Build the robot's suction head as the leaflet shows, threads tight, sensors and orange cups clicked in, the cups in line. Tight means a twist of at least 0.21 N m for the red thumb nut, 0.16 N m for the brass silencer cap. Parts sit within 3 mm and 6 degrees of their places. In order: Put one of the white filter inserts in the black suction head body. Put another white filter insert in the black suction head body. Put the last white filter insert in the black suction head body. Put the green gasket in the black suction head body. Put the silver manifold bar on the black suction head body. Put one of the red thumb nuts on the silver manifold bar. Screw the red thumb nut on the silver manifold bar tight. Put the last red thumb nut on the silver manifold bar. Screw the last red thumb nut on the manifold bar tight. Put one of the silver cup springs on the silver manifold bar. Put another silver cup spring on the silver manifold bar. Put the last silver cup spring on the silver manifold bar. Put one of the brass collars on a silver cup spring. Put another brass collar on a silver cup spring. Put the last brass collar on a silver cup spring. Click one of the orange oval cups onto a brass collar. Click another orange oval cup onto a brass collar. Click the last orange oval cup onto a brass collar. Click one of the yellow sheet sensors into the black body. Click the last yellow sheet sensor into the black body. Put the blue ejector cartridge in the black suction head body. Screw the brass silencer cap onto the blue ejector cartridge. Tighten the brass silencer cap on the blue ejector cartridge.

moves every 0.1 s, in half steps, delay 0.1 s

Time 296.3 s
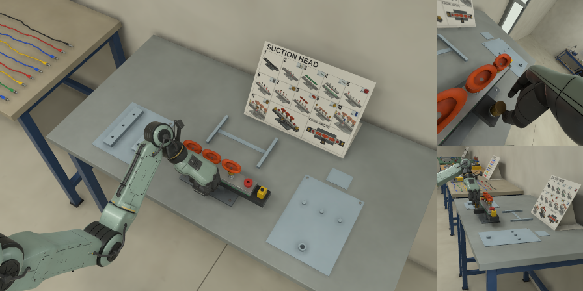C554 R480805431500600500591500460021t513528648i520583650m508552590r486549580e412775367

R512498530t509502501
R523500525t510505500
R527500524t510509500
R517498526t507511499
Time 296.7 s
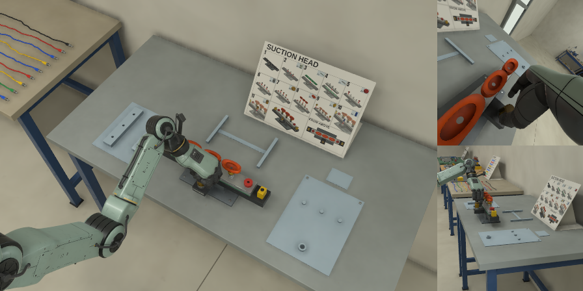C554 R482805437500600500592500460027t520521649i520583650m508552590r486549580e414772371

R471500532t503509499
R431498535t498501499
R442498510t496498500
R478500481t496497500
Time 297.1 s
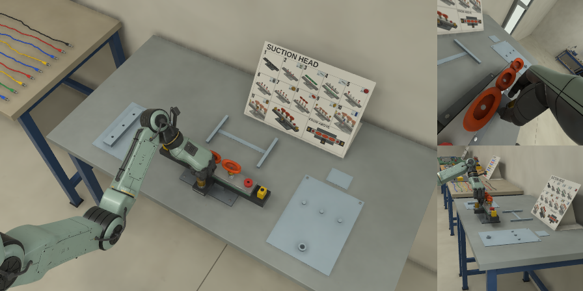C554 R475805443500600500591500460018t523531648i520583650m508552590r486549580e412770376

R500502468
R501502462i498501500
R487502462
R474502470i498496500
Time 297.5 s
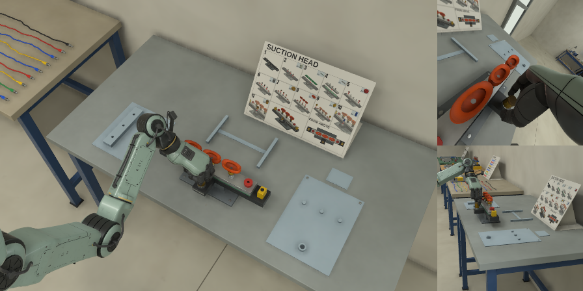C554 R475805438501600500592500460022t520529648i520589650m508552590r486549580e410773372

R469500478i499493499
R481500479i500491499
R530502470i500492499
R574502463
